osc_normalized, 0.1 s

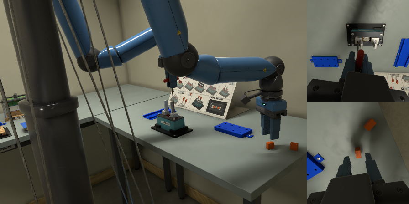R 435 -394 858, 0 0 -100, -54 -84 0, 34. L 394 -11 1010, 0 0 -100, 35 94 0, 16. Base. Camera -410 -699 1238, 68 68 -27, 68 -72 -10

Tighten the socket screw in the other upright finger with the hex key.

[0.000, 0.000, 0.000, 0.000, 0.000, 0.000, 0.28, 0.000, 0.000, 0.006, 0.000, 0.000, 0.000, 0.81, 0.000, 0.000, 0.000]
